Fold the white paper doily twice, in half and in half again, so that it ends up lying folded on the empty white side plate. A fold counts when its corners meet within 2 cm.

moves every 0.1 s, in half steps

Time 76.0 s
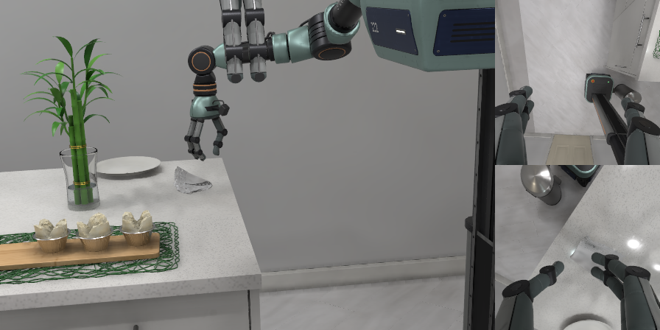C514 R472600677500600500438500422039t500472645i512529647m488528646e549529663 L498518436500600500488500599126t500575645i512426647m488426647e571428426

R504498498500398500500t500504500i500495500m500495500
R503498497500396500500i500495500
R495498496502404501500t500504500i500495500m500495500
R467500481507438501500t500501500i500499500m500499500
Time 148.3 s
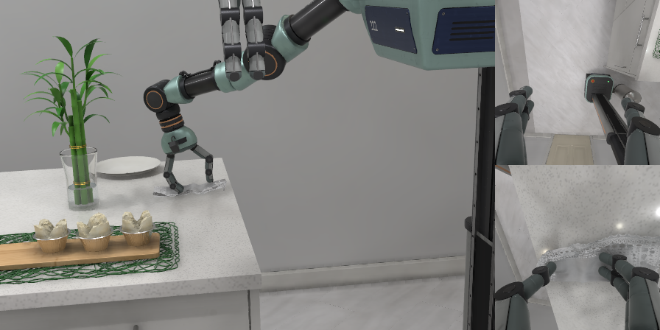C514 R463619670528596501404528499063t500459646i512540647m488540647e512534635 L498518436500600500488500599126t500575645i512426647m488426647e571428426

R524512499497502516500t500497500i500503500m500503500
R517512498498502522500
R514514499499502527500t500498500i500503500m500503500
R514514499499502527500
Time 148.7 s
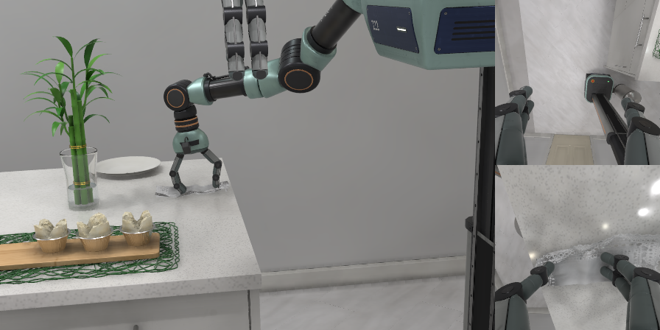C514 R466621670511599501401511500068t500457646i512542646m488542647e530544642 L498518436500600500488500599126t500575645i512426647m488426647e571428426

R511514499498502524500i500502500m500502500
R506510499496502515500m500502500
Rt500499500i500501500
hold
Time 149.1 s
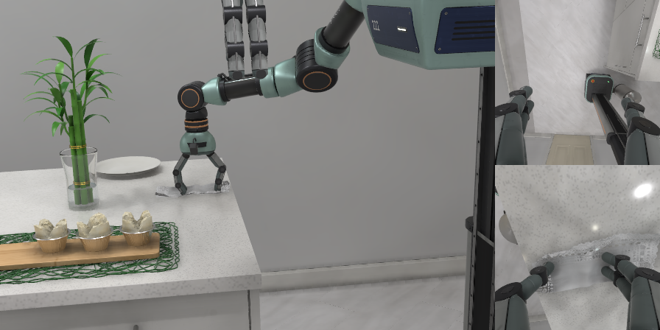C514 R466622670501600500400501500069t500457646i512543646m488543646e539545647 L498517436500600500488500599126t500575645i512426647m488426647e571427426

Rm500501500
R502504501500500500500t500498500i500501500
R503506500500500503500m500502500
R504506501501500506500t500495500i500504501m500504501
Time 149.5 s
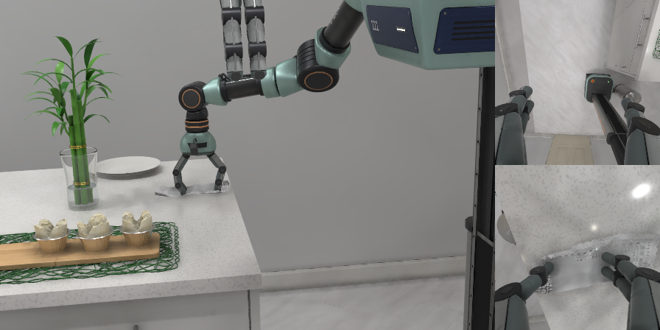C514 R466622670500600500400500500070t500456645i512543646m488543646e540545648 L498518436500600500488500599126t500575645i512426647m488426647e571427426

R507506501500502503500t500494500i500505501m500506501
R507506501499504502500i500504500m500505500
R508506499499504502500t500490500i500505500m500507500
R510506500t500489500i500506500m500507500
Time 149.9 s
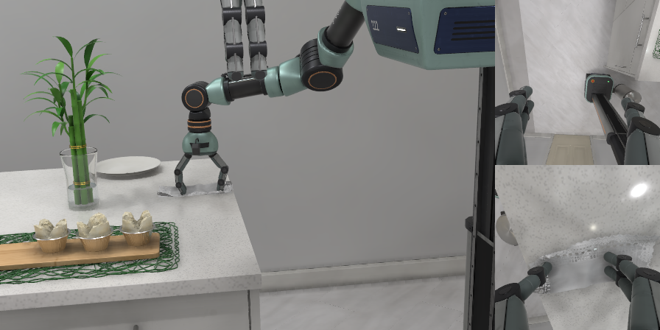C514 R468622669499600500400499502080t500452645i512548647m488549647e542544649 L498518436500600500488500599126t500575645i512426647m488426647e571427426

Rt500490500i500505500m500506500
Rt500492499i500504499m500504499
hold
Rm500501499
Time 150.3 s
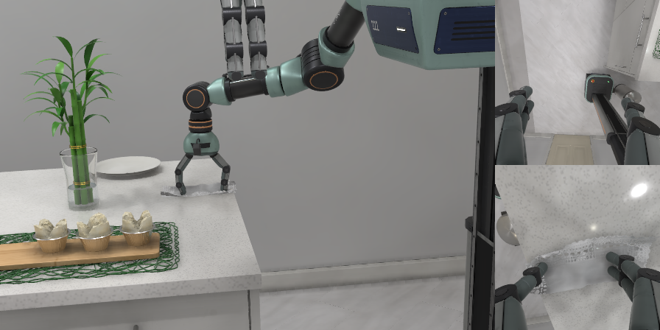C514 R468622669499600500400499502088t500446645i512550646m488553646e543544649 L498518436500600500488500599126t500575645i512426647m488426647e571427426

Rt500496501
Rt500499501i500501500
Rt500504501i500498501m500499501
Rm500498501
